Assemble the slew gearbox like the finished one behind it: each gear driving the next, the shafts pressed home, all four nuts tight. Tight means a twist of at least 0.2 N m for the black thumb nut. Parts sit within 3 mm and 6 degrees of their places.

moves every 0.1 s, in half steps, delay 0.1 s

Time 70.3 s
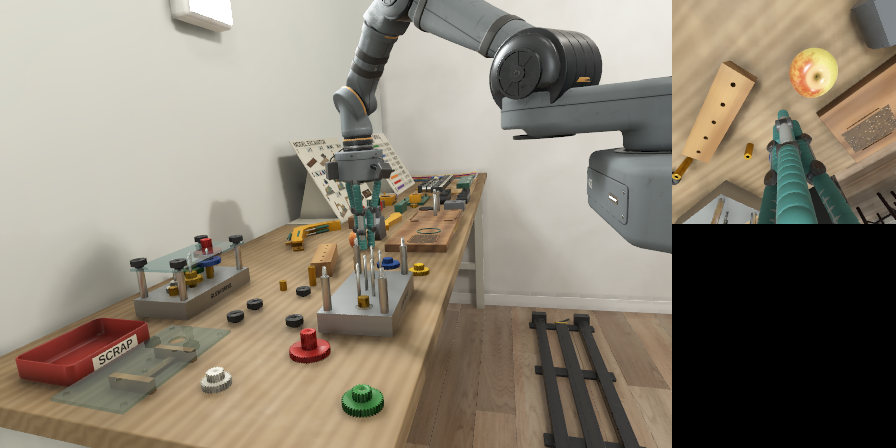C511 R508555484500600500530500595011e533443449

R498438431499494497500
R497460408499494497500
R497472396498496499500
R496474393498496499500
R498474394496494498500e502470417
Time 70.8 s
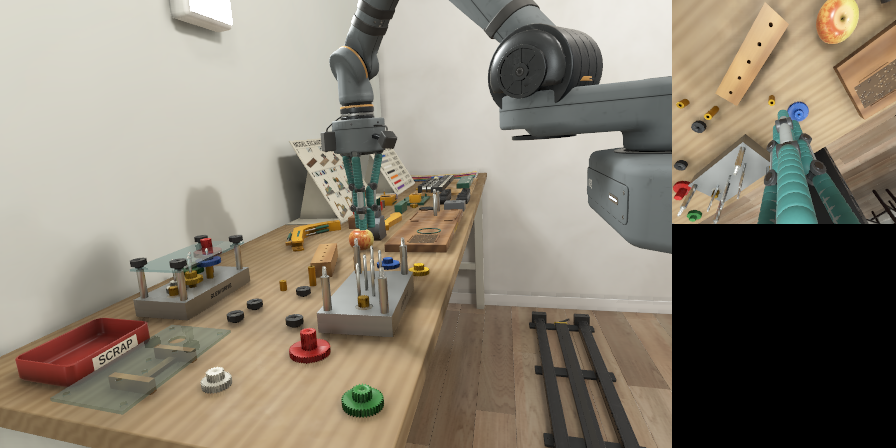C511 R507541462499600501526499597011e536428431

R497476396496494498500e503474418
R496476393499496497500e509474421
R498476394499496497500e513474421
R497474396498494499500
R497474396498494499500
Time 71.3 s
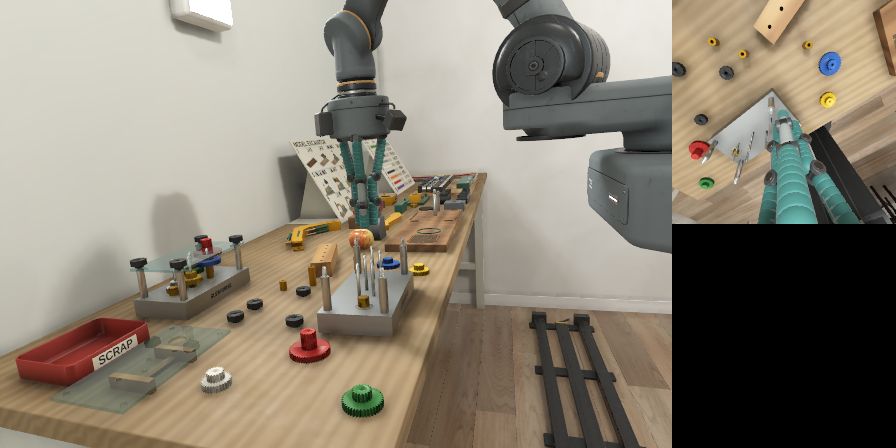C511 R507534433500600501521499598011e539420408

R497476396498494499500
R498484399498496499500
R497514417498496499500
R497542442498494499500
R497548471498494499500
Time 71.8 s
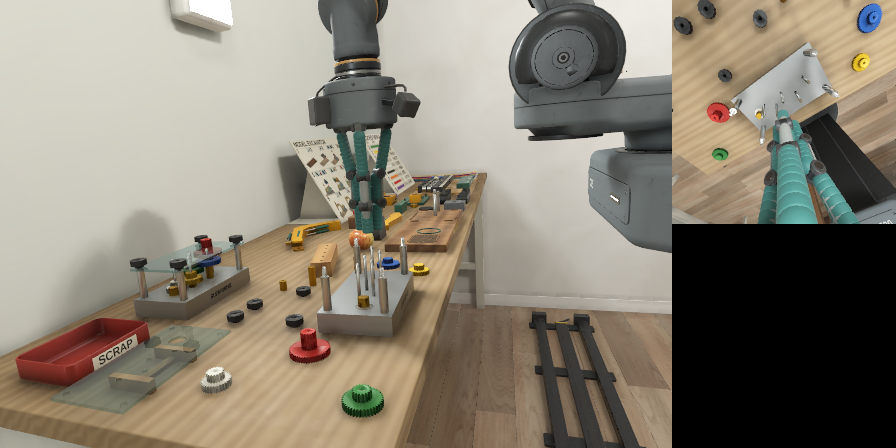C511 R506533407500600501516499599011e543416389

R499536493
R503518499499498502500
hold
R500500500
hold
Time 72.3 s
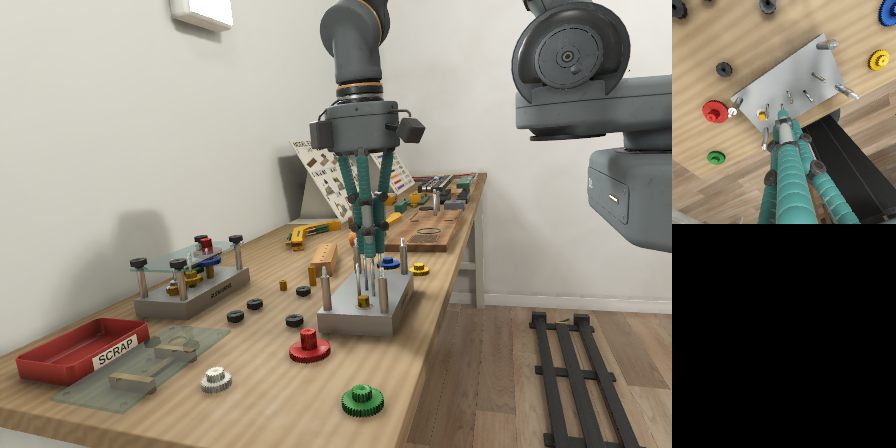C511 R506539405500600500513500599011e538418390

hold
R500502500
hold
R500506500
R500508500
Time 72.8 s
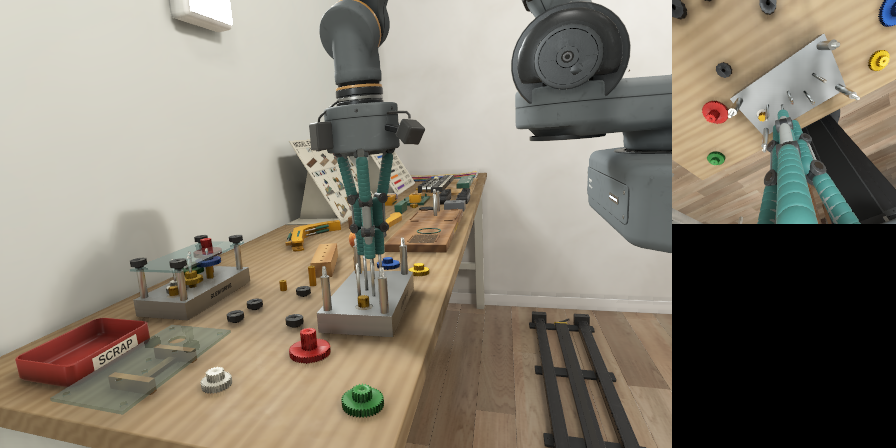C511 R506540405500600500513500599011e538418390

R500508500
R500508500
hold
hold
hold
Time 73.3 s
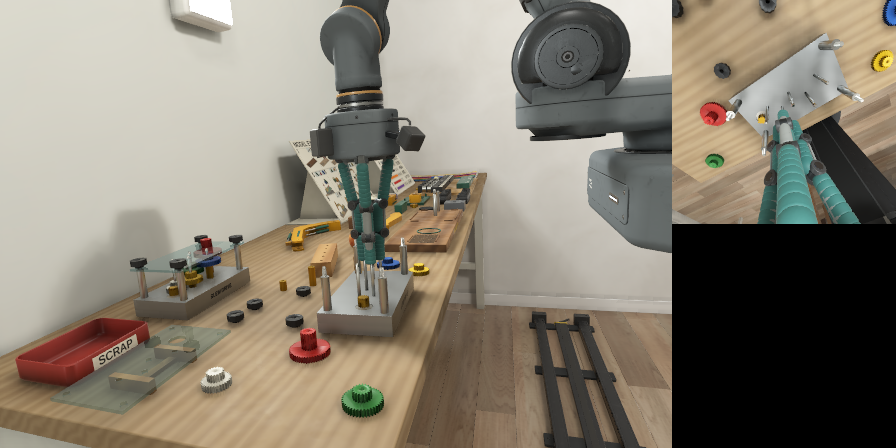C511 R506541405500600500513500599011e536419391

R500506500
R500514500
R500522500
R500530500
R500536500
R500536500
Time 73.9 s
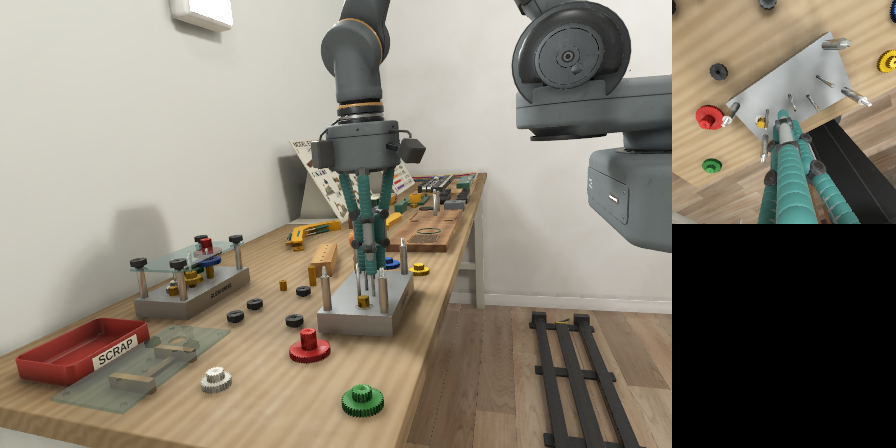C511 R506547405500600500513500599011e530422393

R500530500
R500524500
R500518500
R500510500
R500504500
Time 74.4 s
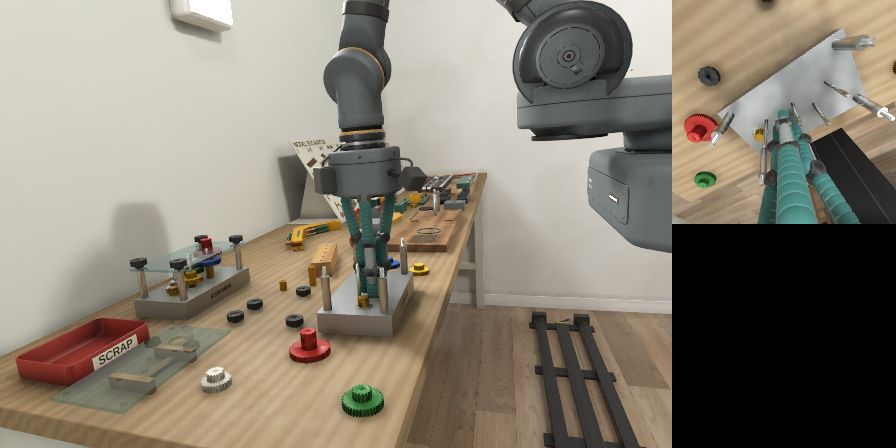C511 R506554405500600500514500599011e526426396

hold
hold
R500502500500500500510
R500502500500500500509
hold
